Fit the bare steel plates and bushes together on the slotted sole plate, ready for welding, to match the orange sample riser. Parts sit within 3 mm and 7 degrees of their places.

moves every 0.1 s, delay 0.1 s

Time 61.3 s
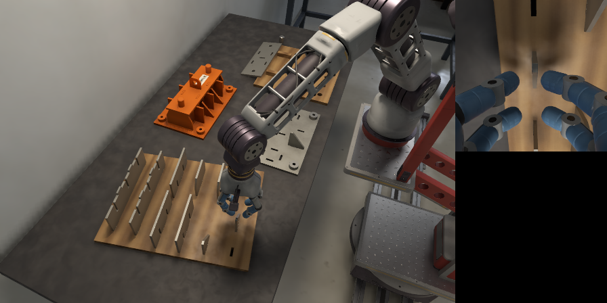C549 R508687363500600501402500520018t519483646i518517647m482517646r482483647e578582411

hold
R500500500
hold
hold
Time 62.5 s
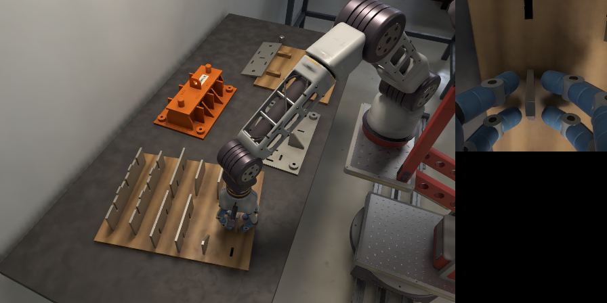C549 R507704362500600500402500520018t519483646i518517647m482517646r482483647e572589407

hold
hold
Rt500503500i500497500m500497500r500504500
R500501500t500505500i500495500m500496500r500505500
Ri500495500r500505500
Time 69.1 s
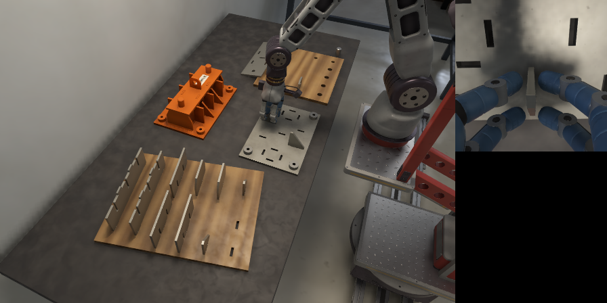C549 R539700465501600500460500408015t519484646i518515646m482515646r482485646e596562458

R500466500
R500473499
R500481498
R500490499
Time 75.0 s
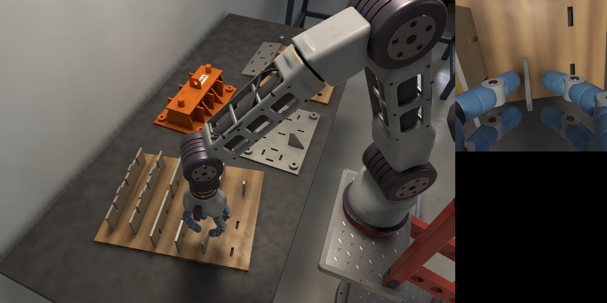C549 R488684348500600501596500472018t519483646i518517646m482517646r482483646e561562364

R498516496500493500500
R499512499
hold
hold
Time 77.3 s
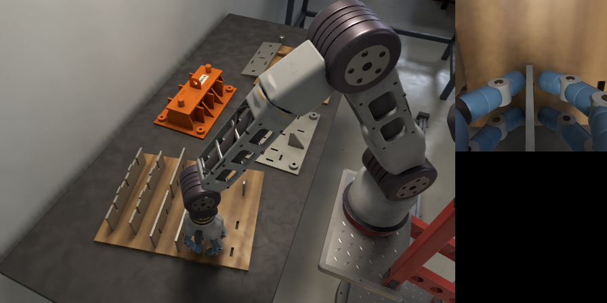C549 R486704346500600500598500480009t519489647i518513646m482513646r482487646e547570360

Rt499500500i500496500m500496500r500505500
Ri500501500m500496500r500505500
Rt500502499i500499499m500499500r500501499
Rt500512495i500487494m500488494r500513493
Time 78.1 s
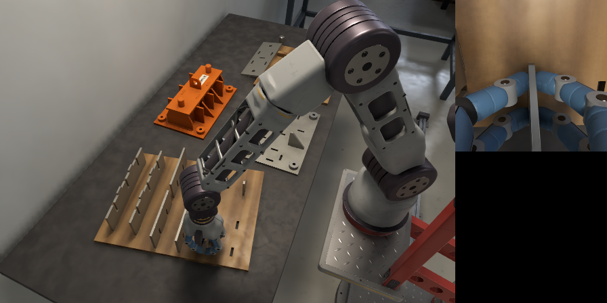C549 R486704346500600500598500480000t518493646i518509646m482508645r482492645e547570360

R500489500r500529482
R501482501500501500500
R505471507500504500500
R510464515500507499500
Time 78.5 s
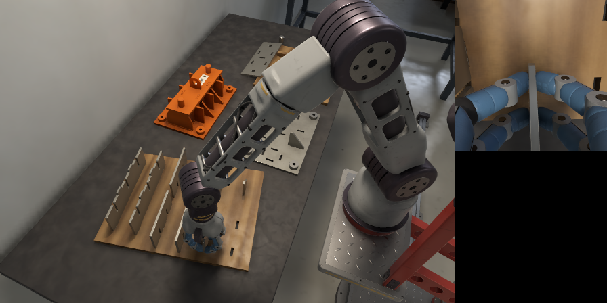C549 R486700346500600500598500480000t518493646i518509645m482508645r482493645e549568361

R519464525499512499500
R525472533500516500500
R530481540500519500500
R531489542500520500500
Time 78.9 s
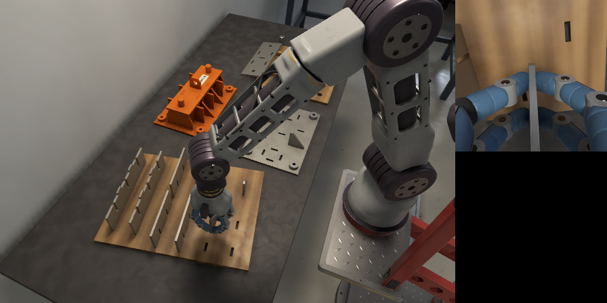C549 R493687355500600500594500465000t518494646i518509645m482508645r482493645e562561366

R531495543500520499500
R531497543501520499500
R531499543501520499500
R532499541501520500500
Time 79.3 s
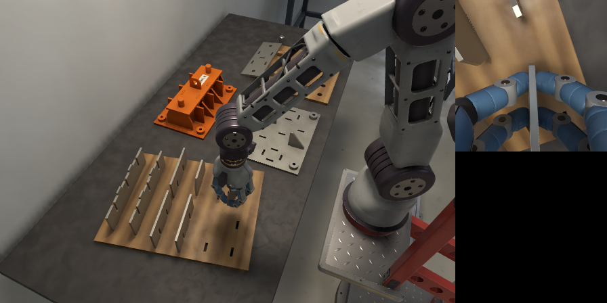C549 R505684372500600500581500441000t518494646i518509645m482508645r482493645e574557373

R532500540500520500500
R531500540500520500500
R531499542501520500500
R530498543501520499500
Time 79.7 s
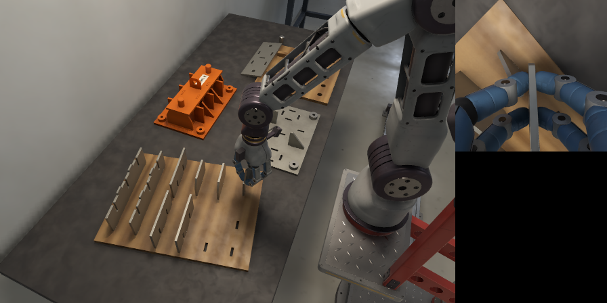C549 R518684388500600499561499421000t518494646i518509645m482508645r482493645e584555377

R531499543501520499500
R530499543501520499500
R531499543501520500500
R530499543501520500500
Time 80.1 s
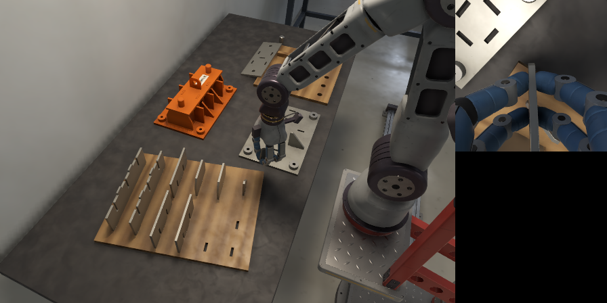C549 R530684405500600499537499407000t518494646i518509645m482508645r482493645e591554379

R531500543501520500500t500522487m500470482r500529483
R530500543501520499500
R530500542501520499500
R530500542501520499500
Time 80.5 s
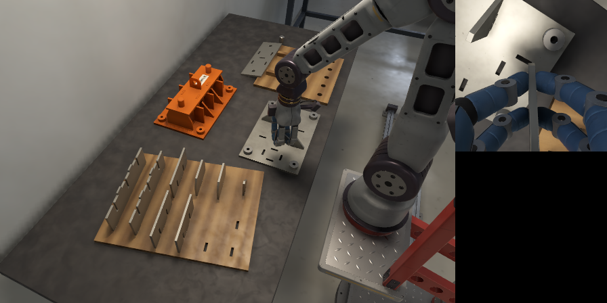C549 R543684422499600499510499400000t518494646i518509645m482508645r482493645e594553381

R531502542501520499500
R530505543501520499500
R529511543501520500500
R527519542500519500500
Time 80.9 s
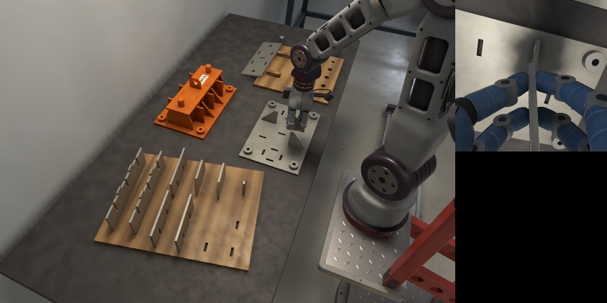C549 R555685439500600500482500402000t518494646i518509645m482508645r482493645e594554386

R521529534500515499500
R514534525501510499500
R507531513
R503523506
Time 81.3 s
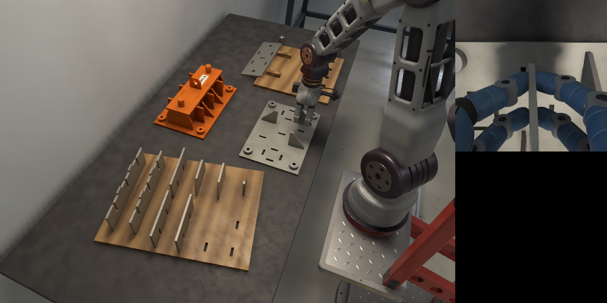C549 R564695452500600499461499408000t518494646i518509645m482508645r482493645e590557401

R500512501
hold
R500500500
Ri500468480r500528484
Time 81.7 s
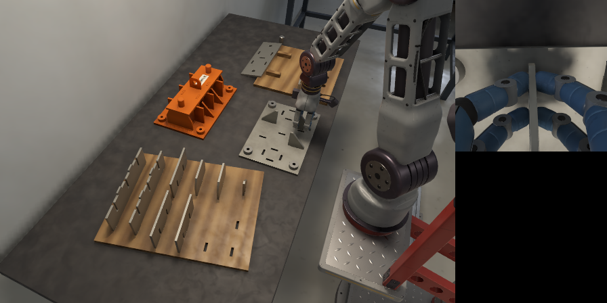C549 R565701454500600500460500408000t518494646i518509645m482508645r482493645e587559407

R500500500500501500500
hold
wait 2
R501502501498498501500
R501504501497497502500
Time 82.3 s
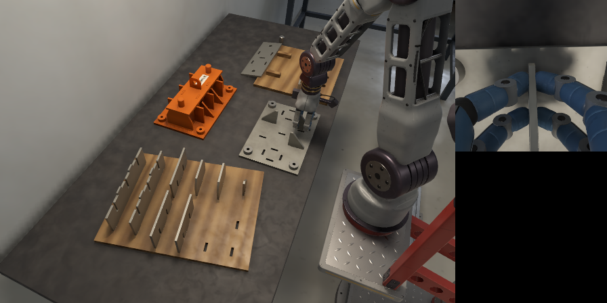C549 R565701454500600500460500409000t518494646i518509645m482508645r482492645e587559407

R501506501
R501507499
R501508499
R500508500
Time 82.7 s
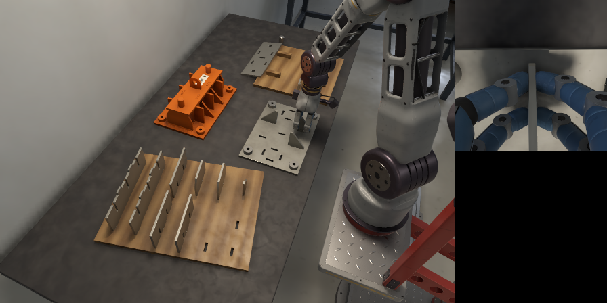C549 R565703454498600497462497408000t518494646i518509645m482508645r482492646e587561409

R500505500
hold
hold
Rt500517491i500475487m500477488r500522489
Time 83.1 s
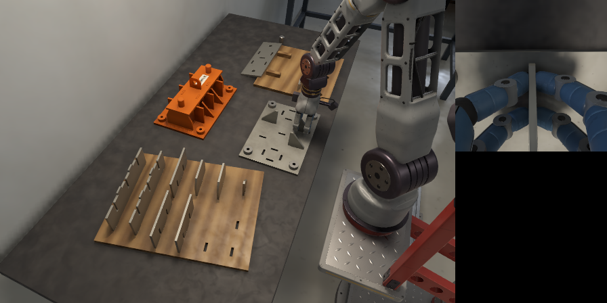C549 R565705454498600497462497408000t518494646i518509645m482508645r482492646e586561411

Rt500506497i500491496m500492497r500508497
R500501500t500499500i500500501m500500501r500500501
Ri500501500m500501500r500499500
R500501500t500499500
R501499500i500500499m500500499r500500499
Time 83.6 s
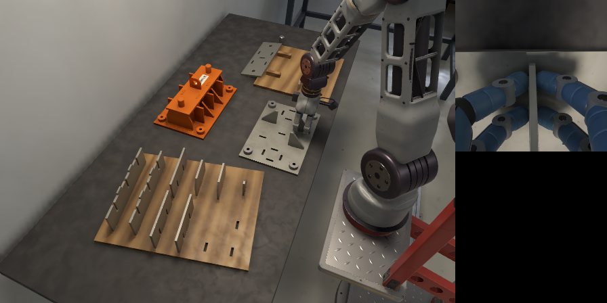C549 R565705454498600497462497408004t518492646i518511646m482510646r482491647e586561411

R501489500t500497499i500502499m500502499r500498499
R501478500t500492500i500506500m500506500r500493500
R500465501i500507500m500507500r500493500
R500458500t500495501i500505501m500505501r500495501
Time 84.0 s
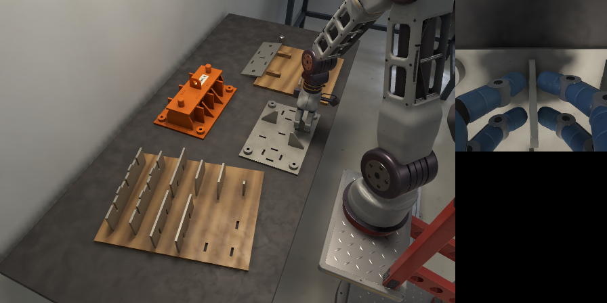C549 R565699454498600498462497408013t518486646i518515646m482514646r482487646e588560407

R498461497500502500500i500501501m500502501
R493471492499505500500
R486483484499510499500
R480489476500515499500
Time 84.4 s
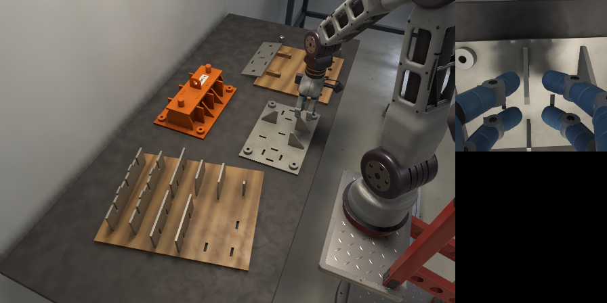C549 R564685452498600497458497409019t518483647i518518647m482517647r482483647e593555394

R476494471500518500500
R474496470500519500500
R473497470500520500500
R474497469500520500500
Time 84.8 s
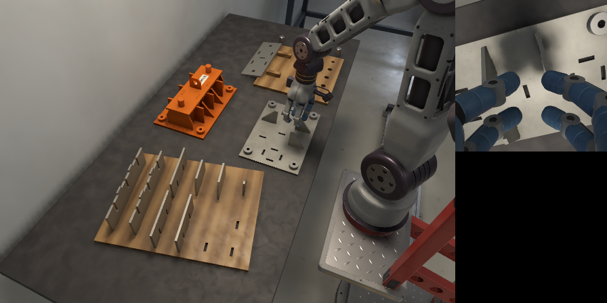C549 R554683441499600499437498422018t518483647i518517647m482517647r482483647e594554387

R475498468500520501500
R475498469500520500500
R475499469500520500500
R475500469499520500500
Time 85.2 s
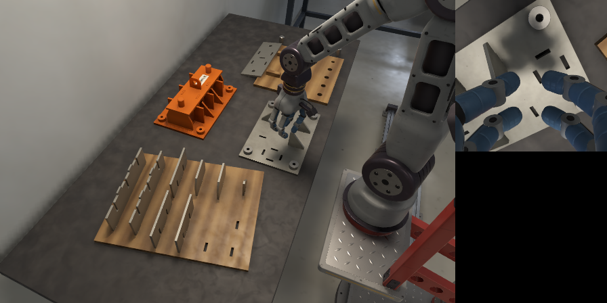C549 R544682428499600500418499443018t518483647i518517647m482517647r482483647e594554382

R475500469499520501500
R475499469499521500500
R475500468500521500500
R475501468500520500500
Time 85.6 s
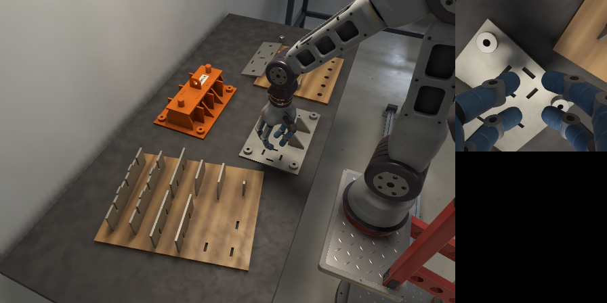C549 R534682416499600500405499468018t518483647i518517647m482517647r482483647e593554380

R474501469500520500500
R474501470499520500500
R474502469499520500500
R476503469499520500500
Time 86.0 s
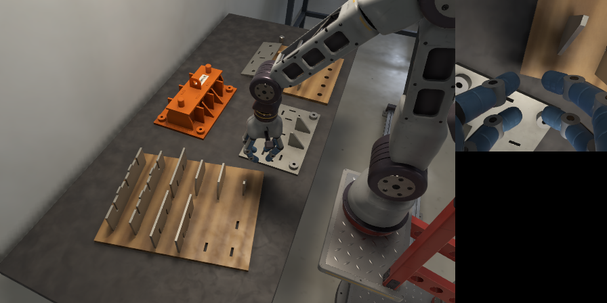C549 R524682403500600501400500495018t518483647i518517647m482517647r482483647e588554379

R478506472499518500500
R482509478499515501500
R488513486500509501500
R495515493500504500500
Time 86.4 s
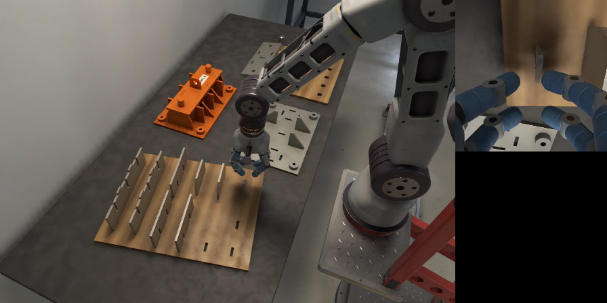C549 R515685393500600500402500518018t518483647i518517647m482517647r482483647e581555378

R499511498
hold
R500500500
hold
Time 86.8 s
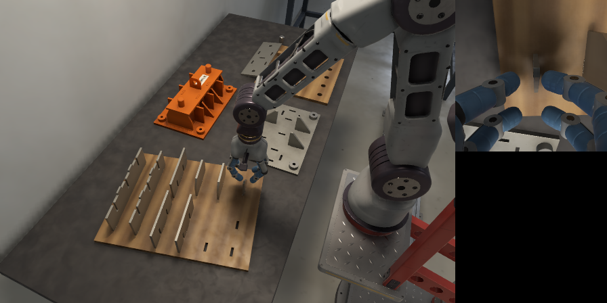C549 R515688392500600500402500520018t518483647i518517647m482517647r482483647e577556379

hold
R498503500
R496508500
R496517500
R498524501
R499528501
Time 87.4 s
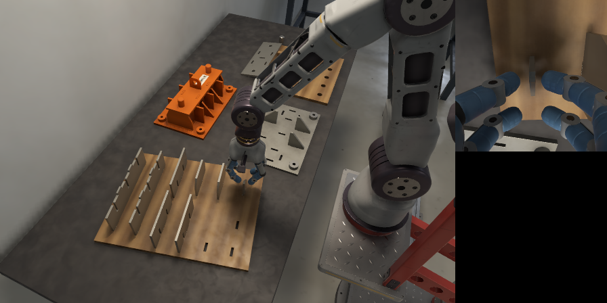C549 R514692392500600500402500520018t518483647i518517647m482517647r482483647e573557379

R500528500
R500523500
R500516500
R500507500500500501500
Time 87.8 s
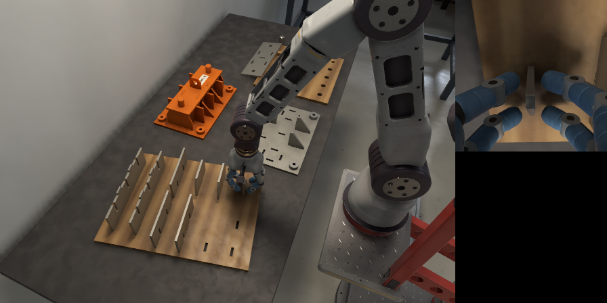C549 R513702392501600500402501520018t518483647i518517647m482517647r482483647e564561381

hold
R500500500
hold
hold
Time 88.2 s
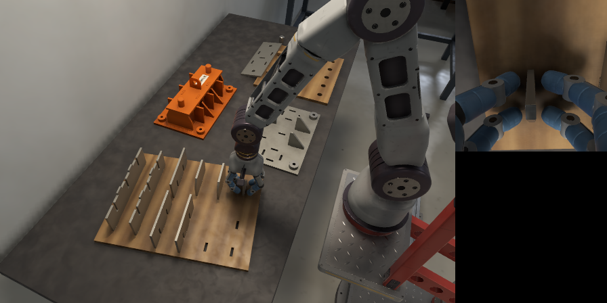C549 R513704392500600500402500520018t518483647i518517647m482517647r482483647e562561382

Rt500503500i500497500m500496500r500504500
R500501500t500505500i500495500m500495500r500505500
Rt500505500i500495500m500494500r500505500
R500501500t500505500i500495500m500494500r500505500
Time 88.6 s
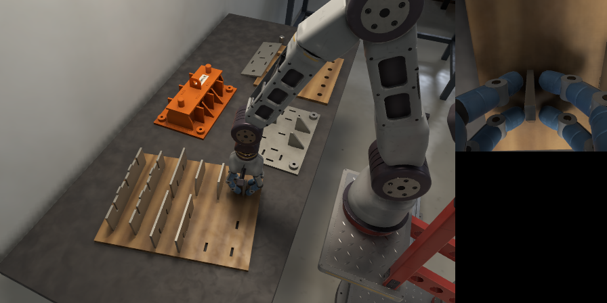C549 R513705392500600500402500520012t518487647i518514647m482514647r482487647e562561382

Rt500505500i500495500m500494500r500505500
Rt500505500i500495500m500494500r500505500
Rt500499500i500495500m500499500r500501500
Rt500505498i500492497m500491496r500508497
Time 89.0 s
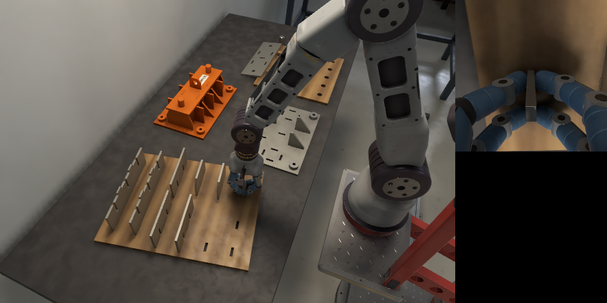C549 R513705392500600500402500520003t518491647i518510647m482510648r482490647e562561382

Rt500514492i500480489m500479488r500521489
Rt500523487i500471481m500469480r500531480
Rt500523486i500470480m500468479r500533479
Rt500522487m500468480r500532480
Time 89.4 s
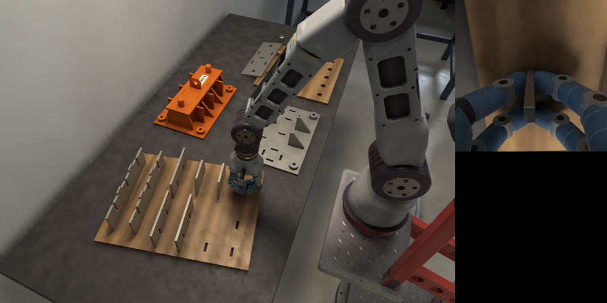C549 R513705392500600500402500520000t518492646i518508646m482508646r482492646e562562382

R500498500
R500496500t500522488
R500489501
R500483502500498500500
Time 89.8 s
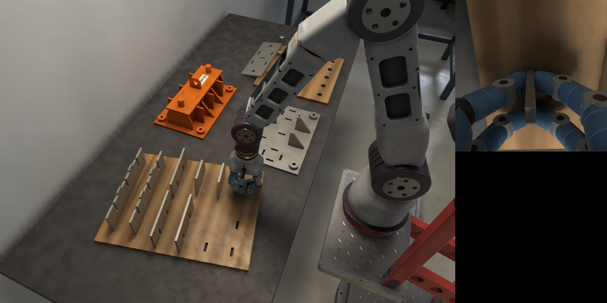C549 R513704392500600500402500520000t518492646i518508646m482508646r482492646e562561382

R503478509500493500500
R505477517500488500500
R508482523500484500500
R509488526500481500500
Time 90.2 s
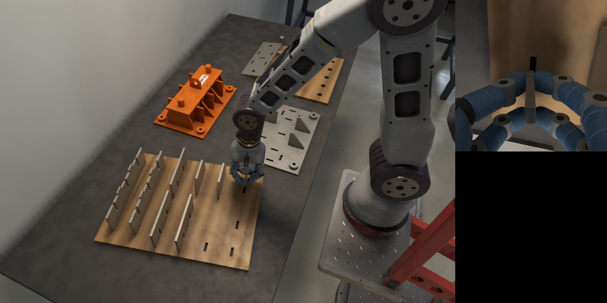C549 R515695397499600500400499509000t518492646i518508646m482508646r482492646e570558381

R509494527500480500500
R509495528500480500500
R509498527500480499500
R509498528501480499500
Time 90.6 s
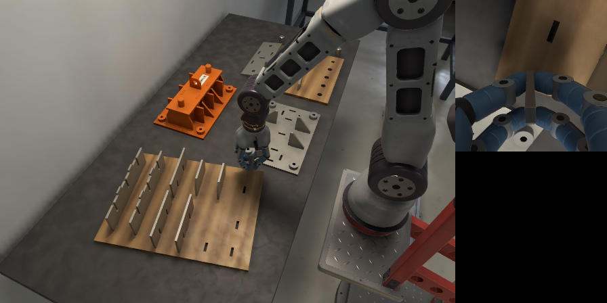C549 R518693407499600499402499481000t518492646i518508646m482508646r482492646e574557384

R508500528501480500500
R508500528500480500500
R508501528500480500500
R509501529501480500500
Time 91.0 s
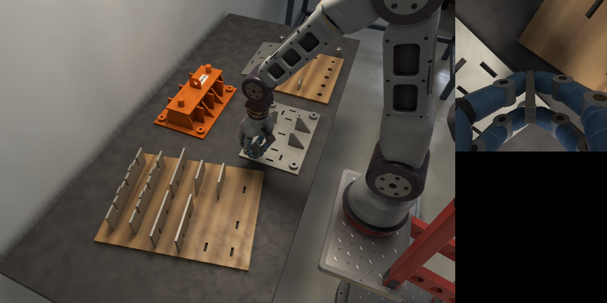C549 R522693419500600499411499455000t518492646i518508646m482508646r482492646e575558388

R510502529501480500500
R510503528500480500500
R509503528500480500500
R509504528500480500500
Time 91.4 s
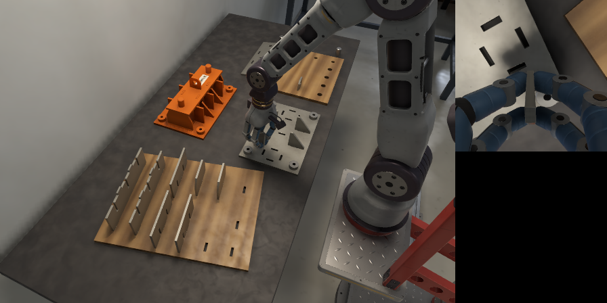C549 R525694430499600499427499432000t518492646i518508646m482508646r482492646e575559393

R509505528501480500500
R510505528501481500500
R508507525501482500500
R507509521500484500500
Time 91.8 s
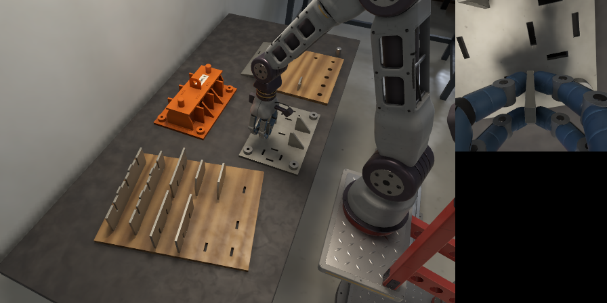C549 R529696441499600499447499415000t518492646i518508646m482508646r482492646e574560399

R504512514500489500500
R503512509500494500500
R501509503
hold
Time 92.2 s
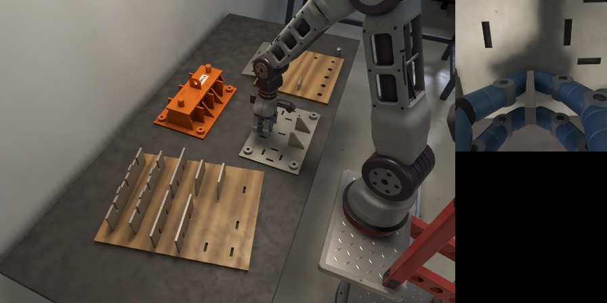C549 R531700446499600499460499408000t518492646i518508646m482508646r482492646e572563405

R500500500501500500500
hold
hold
R499503501
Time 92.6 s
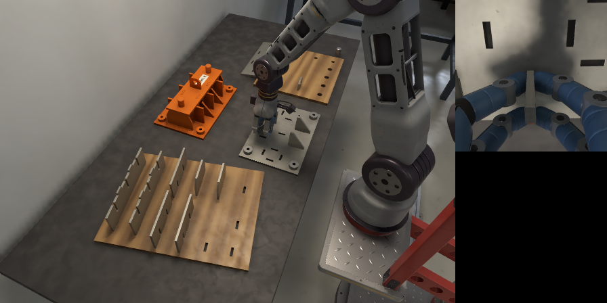C549 R531701447499600500460499408000t518492646i518508646m482508646r482492646e571563406

R498507501501500499500
R498509501
R499508500
R500509500
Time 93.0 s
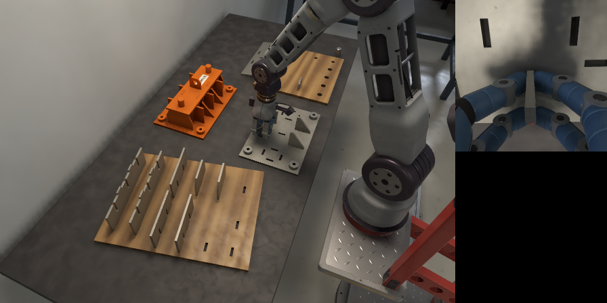C549 R530703447500600500460500408000t518492646i518508646m482508646r482492646e569564407

R500509500
R500506500
R500503500
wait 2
Rt500511495i500484492m500483492r500517492
R500502500t500499500i500499500m500499500r500501500
Ri500501500m500501500r500499500
R500502500
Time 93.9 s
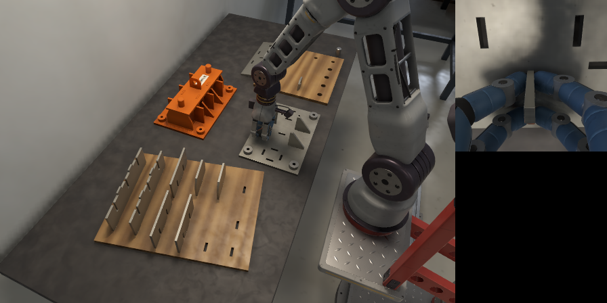C549 R530705447500600500460500408002t518491646i518509646m482509647r482491647e568565408

Rt500500499
R500499500t500499500i500500499m500501500r500499500
R500490500t500495500i500505500m500505500r500495500
R500478500t500492500i500507500m500508500r500492500
R500463500t500494500r500494500
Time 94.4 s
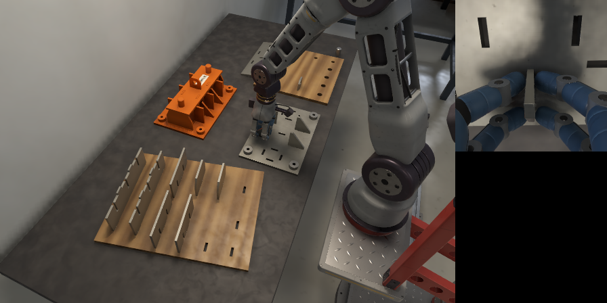C549 R530703447500600500460500408009t518487646i518512646m482512646r482488646e569565408

R499455499499501500500t500498500m500504500
R494454496499503500500m500501500
R486460492500506500500
R473469484500510500500
